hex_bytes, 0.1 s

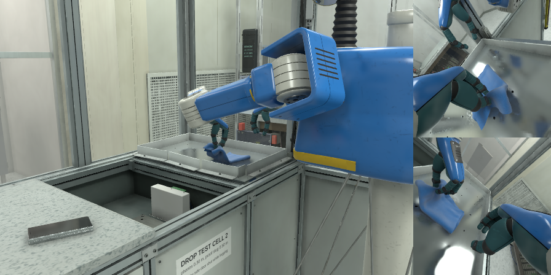R 223 300 1475, -3 100 4, -63 -5 78, 30, tips 15 24 124, 21 69 125, 4 70 125. L 44 349 1423, -9 99 -7, -80 -12 -59, 3, tips 16 -36 125, 22 -53 125, 4 -54 124. Base. Camera 418, 0 21 98, 100 1 0

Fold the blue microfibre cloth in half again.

800800800800800800AE18008008008008008008008008007F576681571D8067E6FFF800800800800800800800800800800800800
